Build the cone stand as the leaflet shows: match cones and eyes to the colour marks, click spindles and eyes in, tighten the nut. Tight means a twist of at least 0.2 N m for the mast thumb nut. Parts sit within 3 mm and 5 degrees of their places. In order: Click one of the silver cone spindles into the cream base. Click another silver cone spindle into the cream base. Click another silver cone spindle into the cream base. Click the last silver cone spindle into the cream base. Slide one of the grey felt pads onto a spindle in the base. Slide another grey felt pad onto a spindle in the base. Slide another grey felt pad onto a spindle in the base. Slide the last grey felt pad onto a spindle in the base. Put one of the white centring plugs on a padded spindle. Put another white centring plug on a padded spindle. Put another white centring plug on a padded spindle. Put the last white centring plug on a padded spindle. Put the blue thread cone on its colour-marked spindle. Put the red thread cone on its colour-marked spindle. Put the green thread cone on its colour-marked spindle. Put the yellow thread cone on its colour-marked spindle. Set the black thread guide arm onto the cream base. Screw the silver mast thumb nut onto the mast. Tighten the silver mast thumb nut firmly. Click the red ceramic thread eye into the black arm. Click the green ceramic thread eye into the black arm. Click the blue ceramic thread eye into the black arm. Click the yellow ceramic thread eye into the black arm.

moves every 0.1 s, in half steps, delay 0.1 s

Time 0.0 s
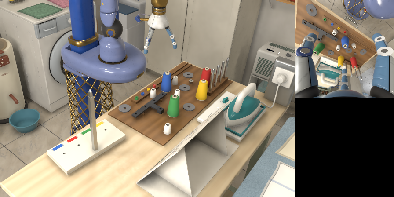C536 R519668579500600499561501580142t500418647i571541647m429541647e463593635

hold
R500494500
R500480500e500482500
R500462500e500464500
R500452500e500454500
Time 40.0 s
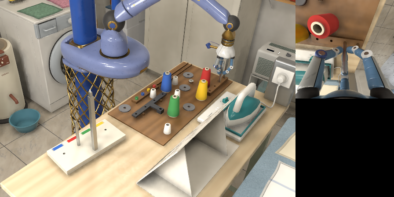C536 R603708594499600499587501550011t500486646i512507647m489506647e536612621

Rt500501499i497498498m503498498
Rt500505497i492495495m509495494
Rt500510494i487492491m514492490
R500498500t500512494i485492491m516492490
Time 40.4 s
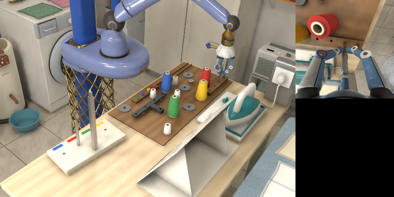C536 R603708594499600499587501550008t500487646i511506647m491505647e536611621

R500494500m515492491
R500490500
R500486500i486492491m514492491
R500476500
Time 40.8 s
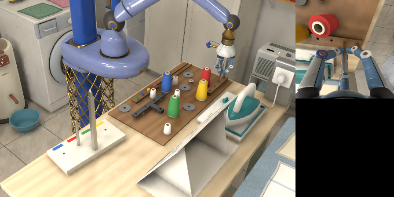C536 R603707594499600499587501550006t500488646i510506646m491505646e536611621

R499464502
R499464502
hold
hold
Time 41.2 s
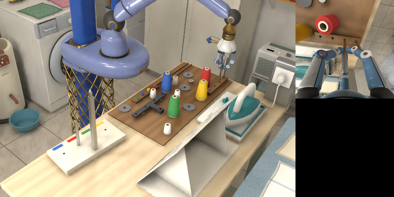C536 R603700594500600499587501550006t500488646i510506646m491505646e534609622

R501500498
hold
R500480500
R500448500
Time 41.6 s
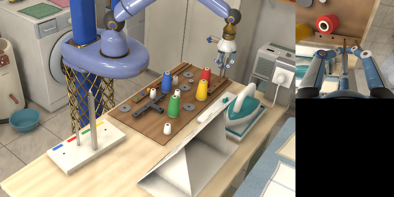C536 R603700594499600499587501550006t500488646i510506646m491505646e534609621

R497418497
R488402491
R470412477
R443438458499504502500e458460496
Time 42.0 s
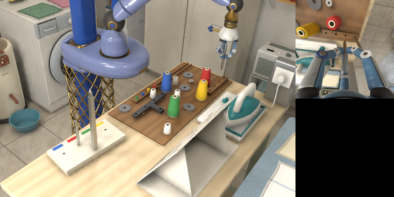C536 R602683592500600499587501550006t500488646i510506646m491505646e530604621

R423466444499506502500e453458494
R414490436
R409504432500504500500
R410508434499506502500
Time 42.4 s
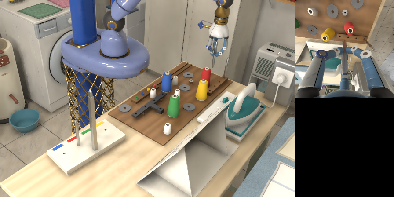C536 R586677581500600499588501547006t500488646i510506646m491505646e520595619

R410508434499506502500
R410508434501506503500
R410506434
R408506434499504502500
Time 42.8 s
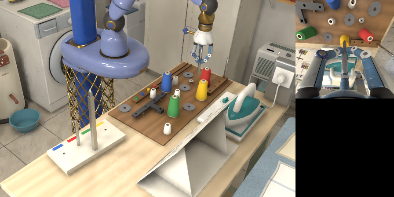C536 R567679567499600499590501544006t500488646i510506646m491505646e510589615

R409508436500506500500
R413510438500506500500e475492486
R413510438499506502500i487491491m514493491
R412510439499504502500
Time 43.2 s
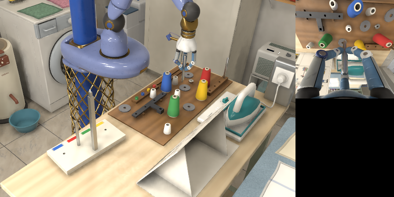C536 R548681553500600500591500540006t500488646i510506646m491505646e503587611

R410510439499504502500
R412508435499506502500
R414508436499506502500
R412508435500506500500
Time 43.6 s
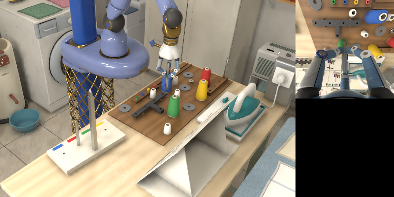C536 R529683540499600500593501537006t500488646i510505646m492505646e499586606

R411508437
R411508437497504501500
R411508437497506501500e496512462
R410508434e496516455
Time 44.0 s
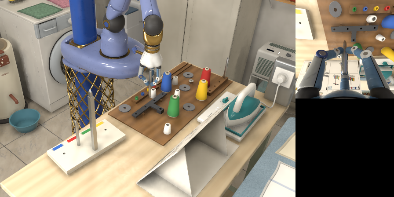C536 R510685527499600499594501534006t500488646i510505646m492505646e496588599

R410510434500504500500e492520450
R407510435500506500500
R407510435499506502500
R408512434497506501500
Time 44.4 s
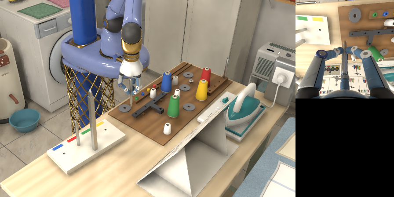C536 R491687514499600500595501530006t500488646i511505646m492505646e494592588

R412518435497506501500
R415526438498506499500m513492492
R431538451
R455554467
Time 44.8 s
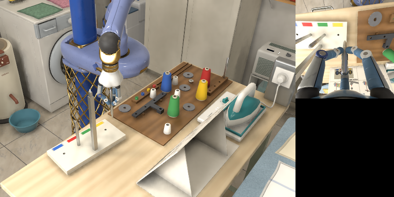C536 R473692500499600500596501526006t500488646i511505646m492505646e489599575

R480552486
R494536493e508516486
R500516500e510508495
R502506501e506502500
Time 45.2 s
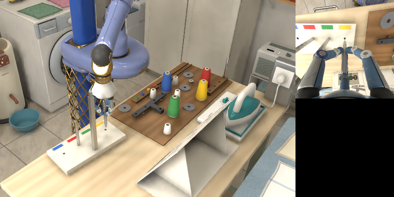C536 R469701497499600499596501526006t500488646i510505646m491505646e487605568

Re501500503
hold
hold
R496502505
